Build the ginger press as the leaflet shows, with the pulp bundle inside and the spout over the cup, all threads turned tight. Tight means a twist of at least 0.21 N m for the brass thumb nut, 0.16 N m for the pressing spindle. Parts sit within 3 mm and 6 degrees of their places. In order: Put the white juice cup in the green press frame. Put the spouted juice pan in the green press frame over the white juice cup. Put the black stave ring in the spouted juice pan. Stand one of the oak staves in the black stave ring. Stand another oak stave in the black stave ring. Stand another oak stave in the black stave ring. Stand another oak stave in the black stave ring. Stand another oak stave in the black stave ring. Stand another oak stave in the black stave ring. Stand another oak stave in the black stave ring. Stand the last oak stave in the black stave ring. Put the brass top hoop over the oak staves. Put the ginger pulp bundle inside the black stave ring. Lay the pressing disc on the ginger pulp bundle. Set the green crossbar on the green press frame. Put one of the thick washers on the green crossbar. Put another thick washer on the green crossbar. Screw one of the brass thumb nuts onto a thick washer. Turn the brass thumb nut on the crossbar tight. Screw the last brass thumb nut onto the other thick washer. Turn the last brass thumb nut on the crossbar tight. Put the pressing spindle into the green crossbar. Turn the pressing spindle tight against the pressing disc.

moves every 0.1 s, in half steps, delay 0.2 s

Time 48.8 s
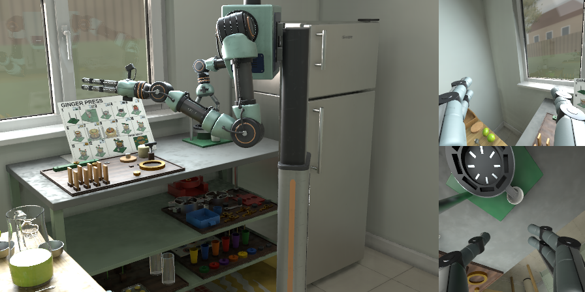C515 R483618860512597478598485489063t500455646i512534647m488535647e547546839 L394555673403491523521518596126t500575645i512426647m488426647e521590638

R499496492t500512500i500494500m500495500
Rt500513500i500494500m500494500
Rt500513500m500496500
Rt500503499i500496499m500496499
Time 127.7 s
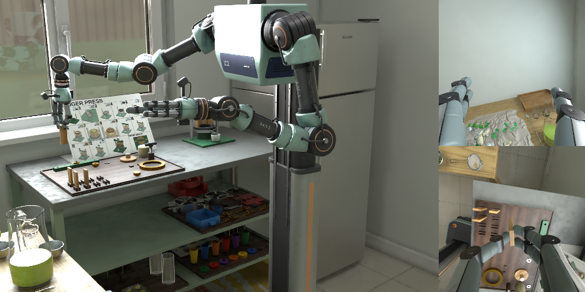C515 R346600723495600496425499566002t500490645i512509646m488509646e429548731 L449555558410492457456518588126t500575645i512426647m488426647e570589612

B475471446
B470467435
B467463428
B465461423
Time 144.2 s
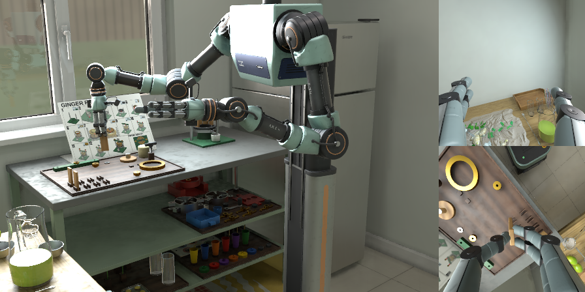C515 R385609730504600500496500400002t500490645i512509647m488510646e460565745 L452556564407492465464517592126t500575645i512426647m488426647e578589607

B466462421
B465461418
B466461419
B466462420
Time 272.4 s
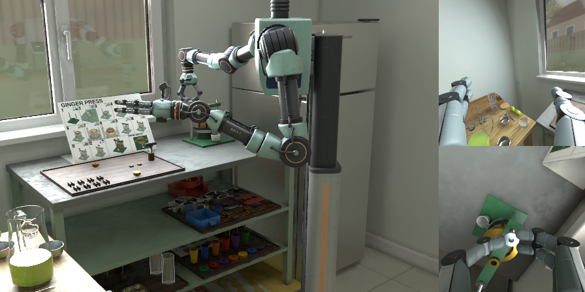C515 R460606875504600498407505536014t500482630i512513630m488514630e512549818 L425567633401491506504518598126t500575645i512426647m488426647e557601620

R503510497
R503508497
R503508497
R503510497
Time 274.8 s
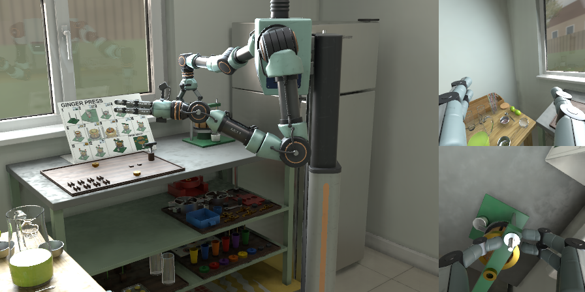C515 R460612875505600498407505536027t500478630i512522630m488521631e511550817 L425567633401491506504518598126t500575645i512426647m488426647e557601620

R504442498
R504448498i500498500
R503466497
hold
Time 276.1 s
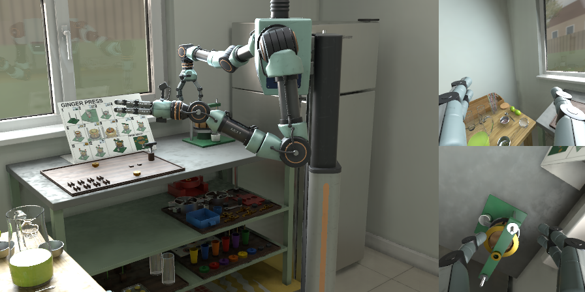C515 R460601875505600499407505536103t500439648i512559648m488559649e513547819 L425567633401491506504518598126t500575645i512426647m488426647e557601620

Rt500497499
Rt500501500i500500499m500500499
R501494493500498500500t500510500i500491500m500491500
R497488485500494500500t500512500i500488500m500488500
R489490470498486499500t500511500i500488500m500488500
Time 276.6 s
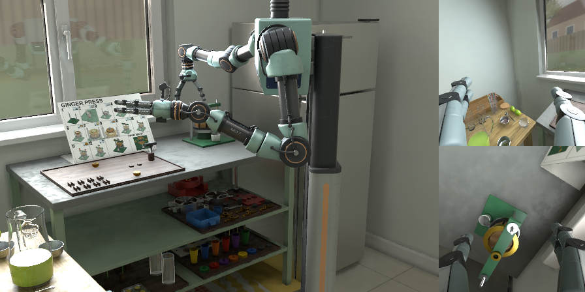C515 R460601875505600498407505536126t500425646i512573646m488573647e513547819 L425567633401492506504518598126t500575645i512426647m488426647e557601620

R479498454498478499500t500508500i500489500m500489500
R467510430497468497500t500506500i500488500m500489500
R461520412497458497500t500506500i500488500m500489500
R456526400496454499500t500506500i500488500m500489500
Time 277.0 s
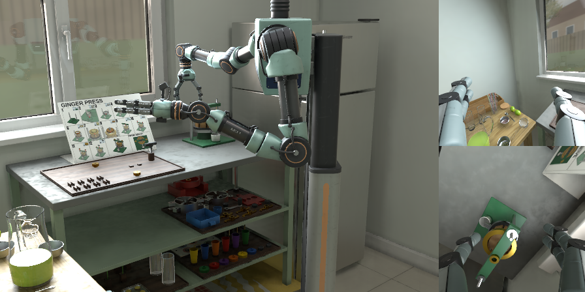C515 R458600871505600498405506530105t500438646i512560647m488560647e513550818 L425567634401491506504518598126t500575645i512426647m488426647e557601620

R456530397496454499500t500507500i500488500m500489500
R456532394494454500500t500508500i500488500m500488500
R457534396496456502500t500509500i500488500m500488500
R458534394496458502500t500509500i500488500m500488500
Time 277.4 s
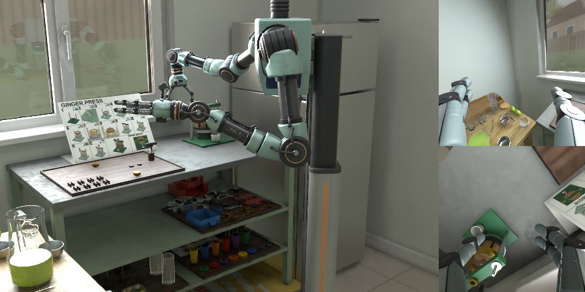C515 R448605851507600498400507497081t500446646i512544647m488545647e512559813 L425567633401492506504518598126t500575645i512426647m488426647e557601620

R462532397496458502500t500509500i500488500m500488500
R463532392496458502500t500509500i500495500m500494500
R464532394497460503500t500511500i500495500m500494500
R464532391497460503500t500512500i500497500m500496500
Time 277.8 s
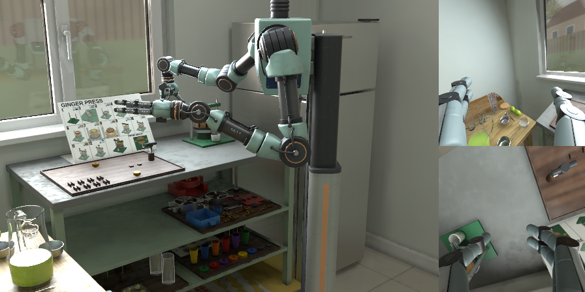C515 R440612833507600498405506470060t500456646i512532647m488533647e509568803 L425567633401492506504518598126t500575645i512426647m488426647e557601621

R466530395497462503500i500499500m500499500
R467530394497464503500t500503499i500495499m500495499
R468530389497462503500t500505499i500499500m500499500
R469530388499462504500i500498500m500497500
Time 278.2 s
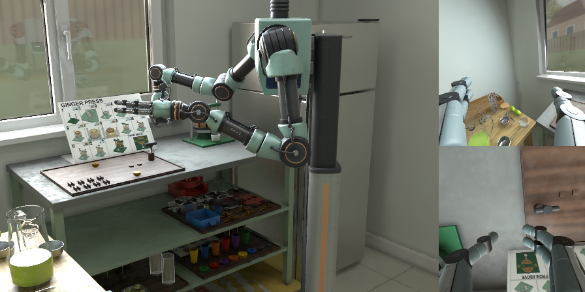C515 R432620809506600498419504441039t500470646i512526647m488526647e504576791 L425567633401492506504518598126t500575645i512426647m488426647e557601621

R469528390499464504500t500507498i500497499m500496499
R471530389497462503500t500501500i500499500m500499500
R473528393500464503500i500501500m500501500
R474528392500462503500
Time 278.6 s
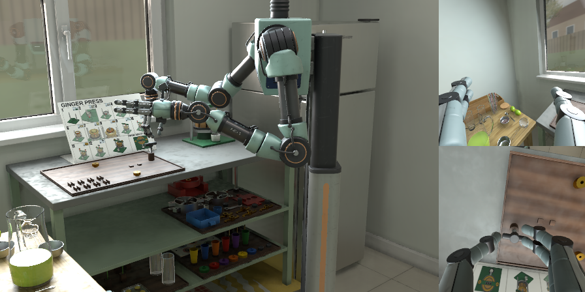C515 R425627786504600498438501422032t500475645i512523646m488523647e500581775 L425567633401492506504518598126t500575645i512426647m488426647e557601621

R474528392500462503500m500502500
R474530392499462504500
R476534388499462504500
R478538395500462506500
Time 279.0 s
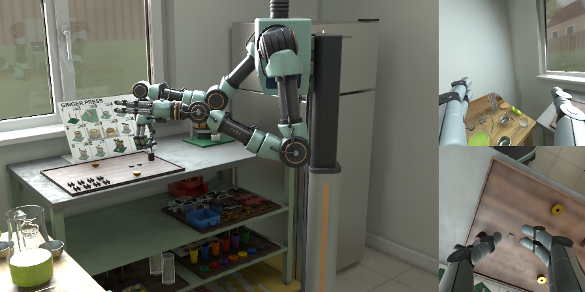C515 R418633764503600499460500408032t500474645i512524646m488524646e496582759 L425567633401492506504518598126t500575645i512426647m488426647e557601621

R479542404502464504500
R486542430502474504500
R492540457500482503500
R498530480
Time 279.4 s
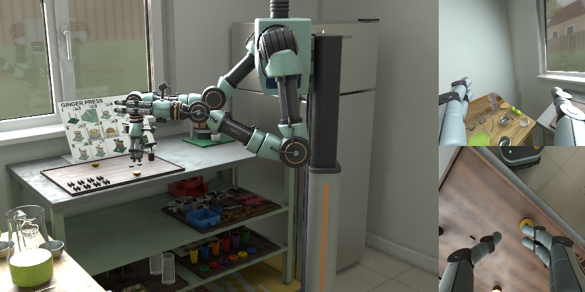C515 R414640745501600499483500401033t500474645i512524646m488524646e492579745 L425567633401492506504518598126t500575645i512426647m488426647e557601621

hold
R503500500
hold
hold
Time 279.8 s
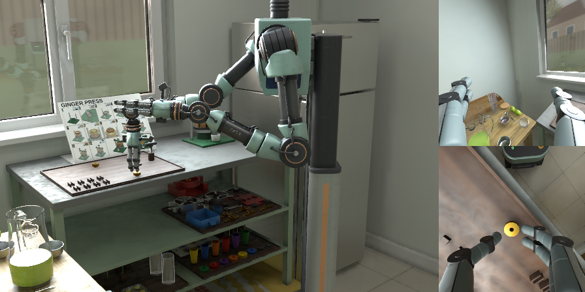C515 R412647736501600500494500400033t500474645i512524646m488524646e490577742 L425567633401492506504518598126t500575645i512426647m488426647e557601621

hold
hold
R502498504
hold
hold
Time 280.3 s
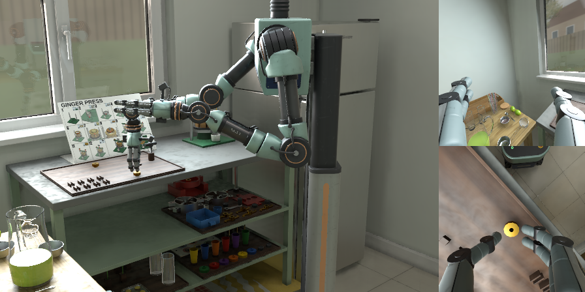C515 R412647736500600500494500400033t500474645i512524646m488524646e491577742 L425567633401492506504518598126t500575645i512426647m488426647e557601621

hold
R504510501502498501500
R506524502
R507528501500498500500
R504520501
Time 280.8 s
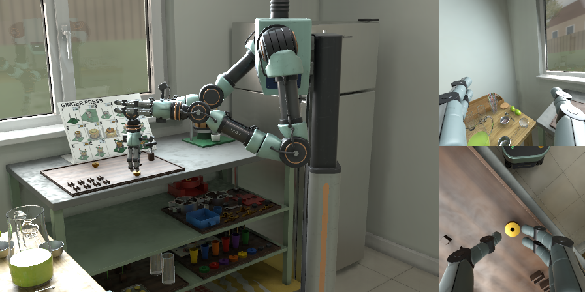C515 R412648737500600500494500400033t500474645i512524646m488524646e491577742 L425567633401491506504518598126t500575645i512426647m488426647e557601621

R504512501
R503506503
hold
R503498500
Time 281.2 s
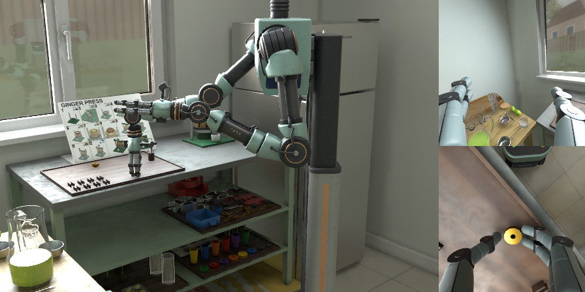C515 R412653737500600500495500400033t500474645i512524646m488524646e490577743 L425567633401492506504518598126t500575645i512426647m488426647e557601621

hold
Rt500508500i500492500m500492500
Rt500502500i500499500m500498500
Rt500510497i500492498m500492498
Rt500505500i500495500m500495500
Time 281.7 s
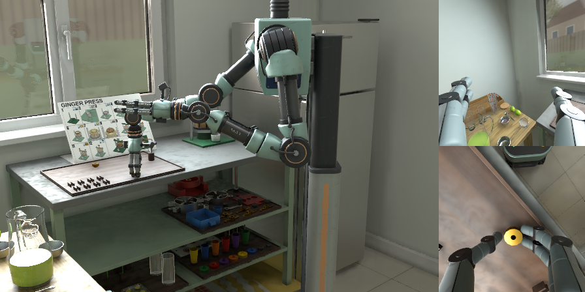C515 R413654737500600500495500400027t500477645i512521646m488521647e490577743 L425567633401491506504518598126t500575645i512426647m488426647e557601621

Rt500499500i500496500m500496500
Rt500506498i500495499m500495499
Rt500517493i500489495m500488495
Rt500525489i500483493m500483493
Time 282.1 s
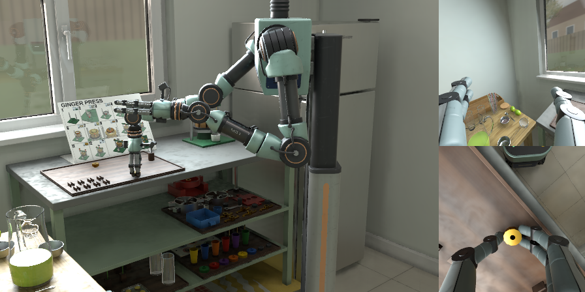C515 R413653737500600500495500400023t500479645i512519647m488519647e490577743 L425567633401491506504518598126t500575645i512426647m488426647e557601621

hold
Rt500524489i500482493m500482493
hold
hold
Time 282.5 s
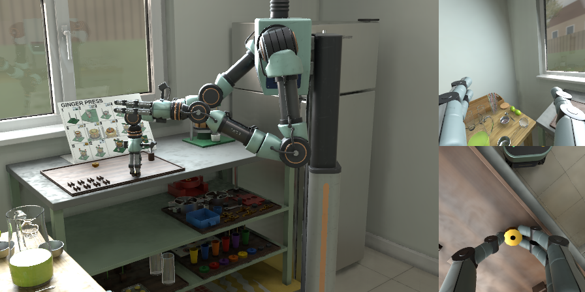C515 R413654737500600500495500400019t500481644i512518646m488518646e490577743 L425567633401492506504518598126t500575645i512426647m488426647e557601621

R503486500
R503472503
R504452511
R506434524500496500500
R511422549499492502500
R516418574499490502500
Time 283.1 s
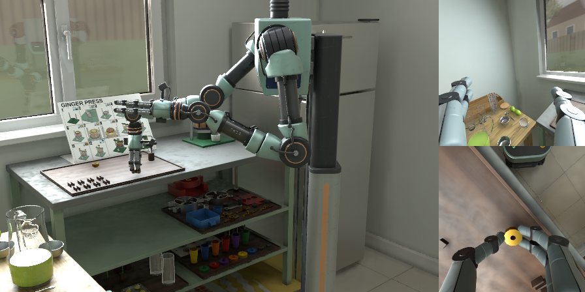C515 R413649738500600500495500400019t500481644i512518646m488518646e492578743 L425567633401492506504518598126t500575645i512426647m488426647e557601621

R520426598499490504500
R521430609499488504500
R525438616500484506500
R527440614500484506500
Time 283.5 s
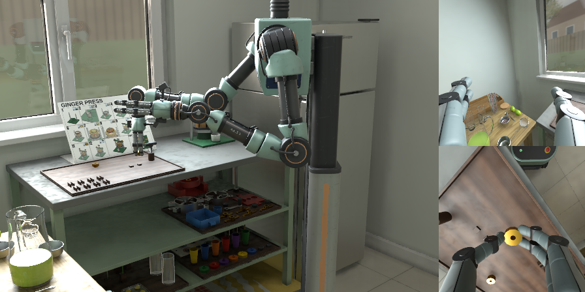C515 R415633751498600500501500400019t500482644i512518646m488518646e496583750 L425567633401491506504518598126t500575645i512426647m488426647e557601620

R531444615502484507500
R529444614505484507500
R530448607505486507500
R528454591503488505500
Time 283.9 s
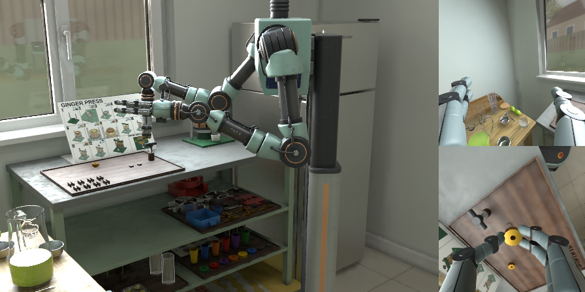C515 R420621775493600499512500401019t500482644i512518646m488518646e500584768 L425567633401491506504518598126t500575645i512426647m488426647e557601620

R523462575503490503500
R517472551503492503500
R510482529
R505492510502498501500
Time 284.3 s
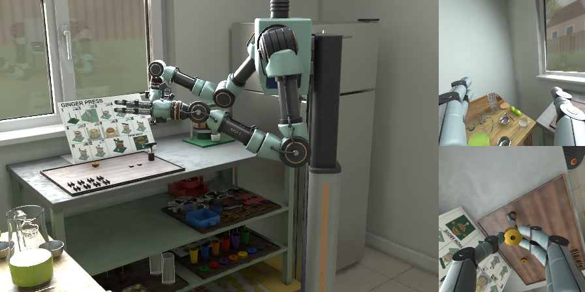C515 R425612794489599501521504402019t500482644i512518646m488518646e506581785 L425567633401491506504518598126t500575645i512426647m488426647e557601620

hold
hold
hold
hold
